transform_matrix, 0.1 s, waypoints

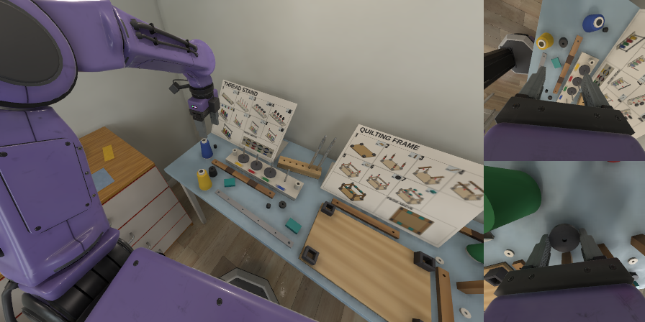R 395 -724 833, 0 0 -100, -41 -91 0, 56. L 520 279 1082, 0 0 -100, 100 -9 0, 69. Base. Camera 124 24 1441, 61 21 -76, 32 -95 0
right matrix: 0.913 -0.407 0.000 0.395 -0.407 -0.913 -0.002 -0.724 0.000 0.002 -1.000 0.833; gripper: 0.056
left matrix: 0.088 0.996 -0.001 0.520 0.996 -0.088 0.004 0.279 0.004 -0.001 -1.000 1.082; gripper: 0.069
base: 0.000 0.000 0.000

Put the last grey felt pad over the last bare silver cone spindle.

right matrix: 0.956 -0.292 0.003 0.417 -0.292 -0.956 -0.004 -0.664 0.004 0.003 -1.000 0.883; gripper: 0.045
left matrix: 0.093 0.996 0.003 0.520 0.996 -0.093 0.006 0.280 0.006 0.003 -1.000 1.082
